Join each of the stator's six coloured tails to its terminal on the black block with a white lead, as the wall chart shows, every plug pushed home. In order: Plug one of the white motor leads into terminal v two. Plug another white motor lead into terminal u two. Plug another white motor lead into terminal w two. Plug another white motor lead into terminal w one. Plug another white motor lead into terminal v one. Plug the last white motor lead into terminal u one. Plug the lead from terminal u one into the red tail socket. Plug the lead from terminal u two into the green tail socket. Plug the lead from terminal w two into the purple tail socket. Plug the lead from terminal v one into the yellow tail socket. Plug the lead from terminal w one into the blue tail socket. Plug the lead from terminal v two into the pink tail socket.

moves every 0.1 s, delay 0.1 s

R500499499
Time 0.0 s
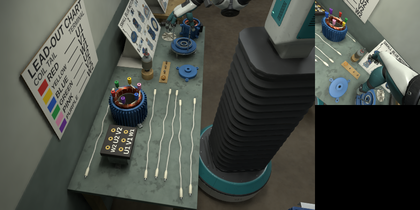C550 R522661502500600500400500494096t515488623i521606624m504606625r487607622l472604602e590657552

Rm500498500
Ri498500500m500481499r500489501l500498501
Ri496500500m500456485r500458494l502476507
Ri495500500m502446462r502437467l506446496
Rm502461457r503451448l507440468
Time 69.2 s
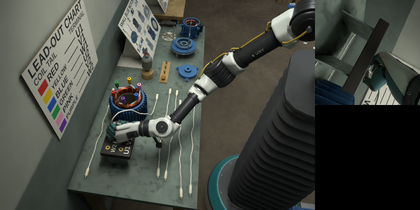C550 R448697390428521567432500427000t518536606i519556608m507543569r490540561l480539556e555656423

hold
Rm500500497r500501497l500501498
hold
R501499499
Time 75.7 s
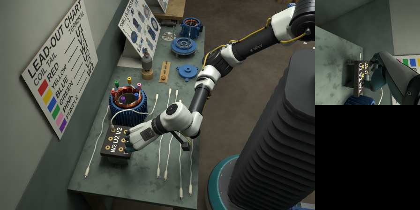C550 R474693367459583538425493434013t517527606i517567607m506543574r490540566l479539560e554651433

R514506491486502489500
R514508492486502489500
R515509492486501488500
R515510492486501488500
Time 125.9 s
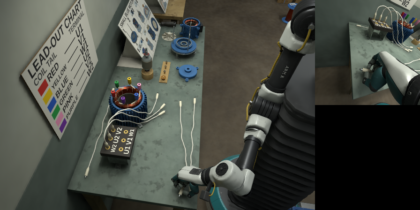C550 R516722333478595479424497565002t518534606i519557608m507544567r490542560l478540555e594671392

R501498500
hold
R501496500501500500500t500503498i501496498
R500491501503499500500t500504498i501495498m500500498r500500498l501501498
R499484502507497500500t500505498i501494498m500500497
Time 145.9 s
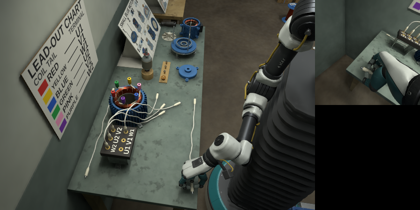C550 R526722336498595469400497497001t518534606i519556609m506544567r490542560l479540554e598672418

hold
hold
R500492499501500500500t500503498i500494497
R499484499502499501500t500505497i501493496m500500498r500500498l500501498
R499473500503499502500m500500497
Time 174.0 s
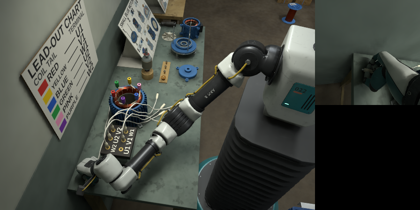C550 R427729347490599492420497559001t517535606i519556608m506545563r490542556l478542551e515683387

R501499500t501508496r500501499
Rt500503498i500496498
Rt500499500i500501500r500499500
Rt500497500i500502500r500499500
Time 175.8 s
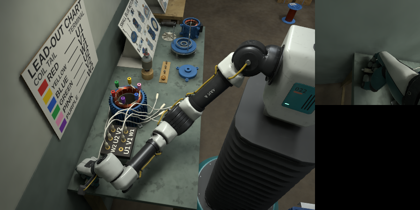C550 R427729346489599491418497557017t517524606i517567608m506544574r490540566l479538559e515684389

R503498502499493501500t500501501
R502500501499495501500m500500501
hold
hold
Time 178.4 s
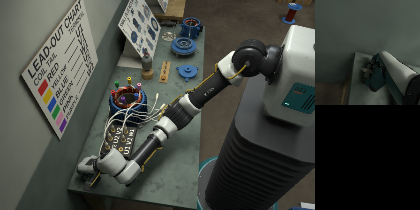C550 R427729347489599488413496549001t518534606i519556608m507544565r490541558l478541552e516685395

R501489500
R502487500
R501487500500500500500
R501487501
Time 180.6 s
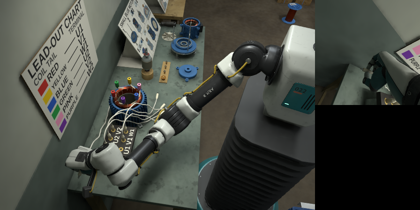C550 R427698343486598515405482526001t518534607i519555608m507545562r489543556l478542551e512680385

R501474495514490502500
R501476495514490502500
R501476494514490502500
R501476494513491502500
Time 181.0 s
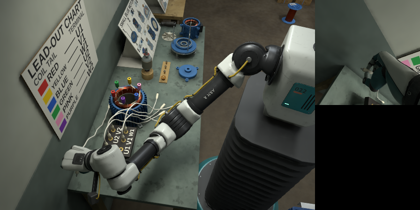C550 R427689341480593531403476508001t518534607i519555609m507545562r489543556l478542551e512678379

R501475494513490503500
R502475494514490503500
R502476495514490502500
R502476495514490502500
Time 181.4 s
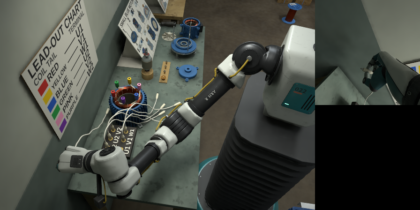C550 R427680339472585545404473491001t518534607i519555609m507545562r489543556l478542551e513677375

R502476495513490502500
R502476495513490502500
R501475495513490502500
R501474496514490502500
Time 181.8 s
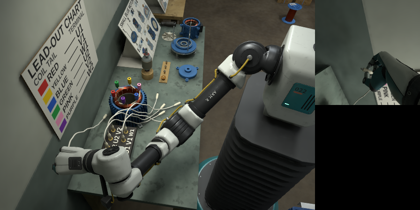C550 R426671337463575555407475473001t518534607i519555609m507545562r489543556l478542551e513676371

R501474497514491502500
R502473497514491502500
R502473497514490502500
R502474497513490502500
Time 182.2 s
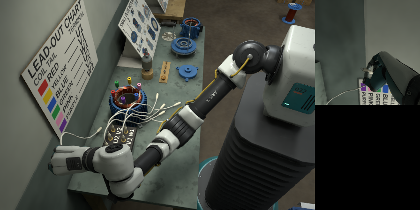C550 R426660336454562563412479456001t518534607i519555609m507545562r489543556l478542551e513674368

R502474497513490503500
R502473497514490502500
R502473497514490502500
R501474498514490502500
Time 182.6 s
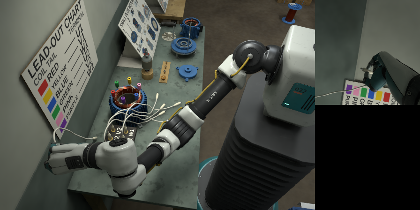C550 R426650335443549566420487441001t518534607i519555609m507545562r489543556l478542551e513673367

R501475498513490502500
R501475498512491502500
R501479499510492502500
R501485499508494501500
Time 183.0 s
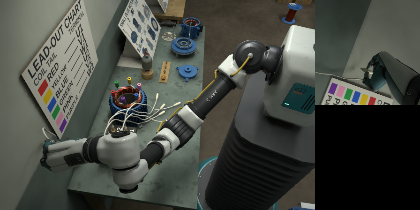C550 R425640334434535566429496430001t518534607i519555609m507545562r489543556l478542551e512671366

R501490499505497501500
hold
R502497500
hold
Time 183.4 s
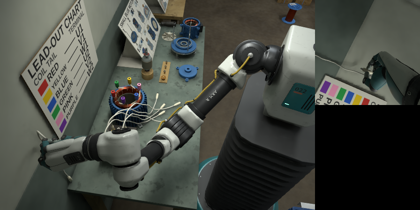C550 R425637333431531565432500427001t518534607i519555609m507545562r489543556l478542551e512670365

hold
hold
hold
R502498501501499500500
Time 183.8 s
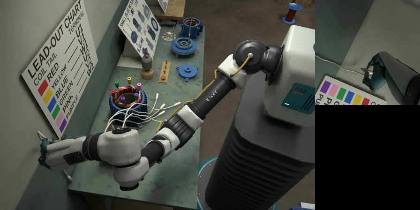C550 R425637333431531565432500427001t518534607i519555609m507545562r489543556l478542551e512670365

B499502500
R502497501500500500500 B497510500
B493521500
R506495499 B489533500
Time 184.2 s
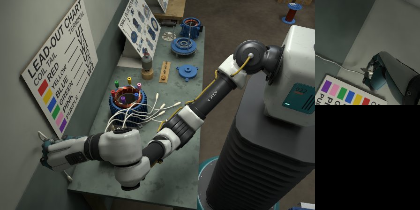C550 R427638333431531565432501427001t518534607i519555609m507545562r489543556l478542551e514670365

B486542500
B484548500
B483552500
B483552500
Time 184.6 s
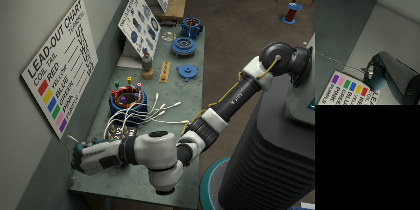C550 R448637330430531565432500427001t518534607i519555609m507545562r489543556l478542551e532670362

B483549500
B485544500
B488536500
B491526500
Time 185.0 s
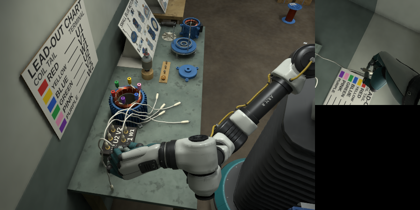C550 R469637328430531565432500427001t518534607i519555609m507545562r489543556l478542551e553670360

B495514500
hold
hold
hold
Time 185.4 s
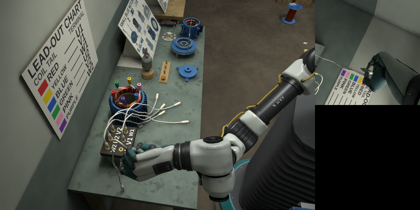C550 R475637327430531565432500427001t518534607i519555609m507545562r489543556l478542551e561670359

hold
hold
hold
hold
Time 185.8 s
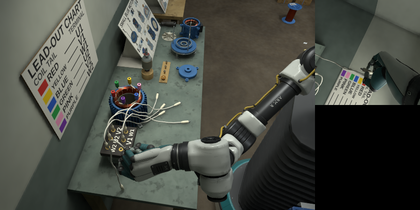C550 R474637327430531565432500427001t518534607i519555609m507545562r489543556l478542551e561670359

hold
hold
hold
hold
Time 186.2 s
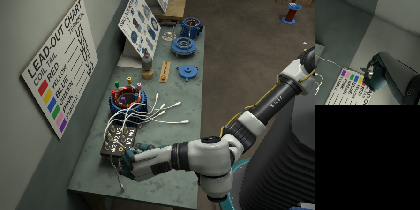C550 R474637327430531565432500427001t518534607i519555609m507545562r489543556l478542551e561670359

R505497500
R508498500
R513498500
R517498500
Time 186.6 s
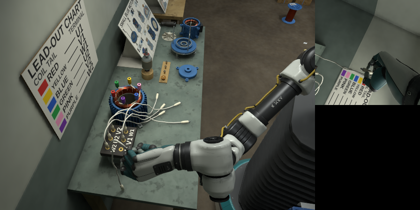C550 R476637327430531565432500427001t518534607i519555609m507545562r489543556l478542551e562671359

R523498499
R527498497
R530498497
R532499497
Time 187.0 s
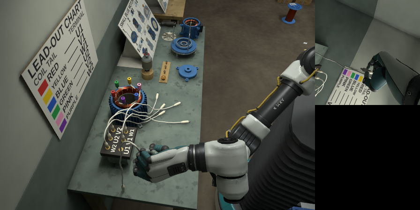C550 R484637326430531565432500427001t518534607i519555609m507545562r489543556l478542551e565674357

R531500498
R528502499
R523506502
R519511506
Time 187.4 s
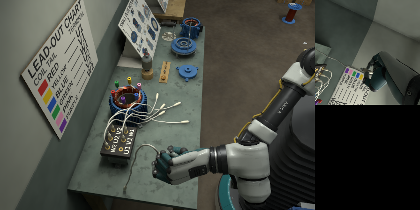C550 R496638325430531565432500427001t518534607i519555609m507545562r489543556l478542551e573678354

R514515511
R510520514
R506521518500501501500
R504519520i502492495
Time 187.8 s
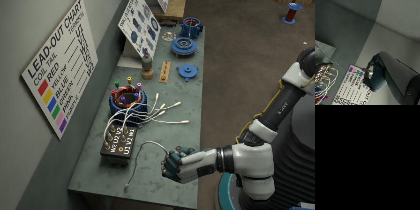C550 R500646330430531565432500427001t518534607i519555609m507545562r489543556l478542551e577684359

R503517523501502501500
R503517524501502501500
R503516525501502502500
R503516524500502502500
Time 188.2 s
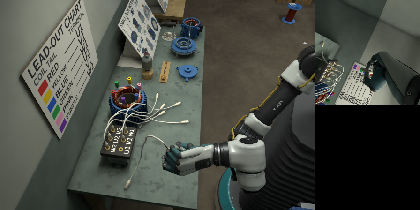C550 R501653339431529567430500428001t518534607i520555608m507545562r489543556l478542551e576689372

R502517524500502501500
R501517524501502501500
R500516525501502502500
R499515526501502502500
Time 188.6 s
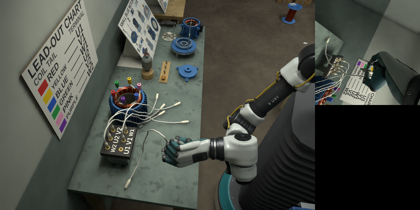C550 R501661348432527568429499430001t518534607i520555608m507545562r489543556l478542551e575692387

R498515526500502501500
R497515526500502501500
R497514526501502502500
R496513524501502502500
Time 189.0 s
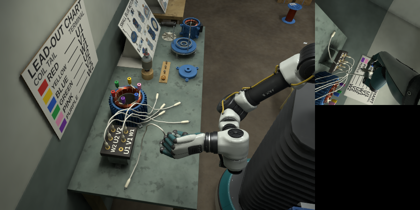C550 R500667359433525570427497432001t518534607i520555608m507545562r489543556l478542551e571689405

R493512520
R488510515500502501500
R481509509
R476508503501501501500
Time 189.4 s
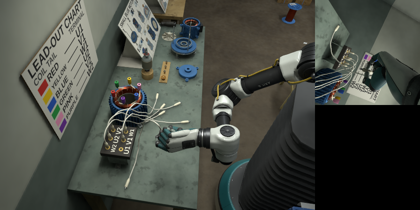C550 R496672367435523572426496433001t518534607i520555608m507545562r489543556l478542551e566682419

R473507501501501501500
R472506500500501501500
R471506500500501502500t501506497
R472507500t501507496
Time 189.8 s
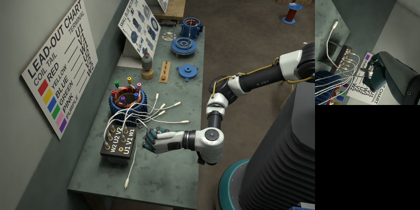C550 R485676367436522573424496435001t518534607i520555608m507545562r489543556l478542551e563678420

R472508500500501501500t502508496i501491495
R472507499500501501500t501510495i501489493
R472508499t501511495i501488493
R473508499t501513494i500487492
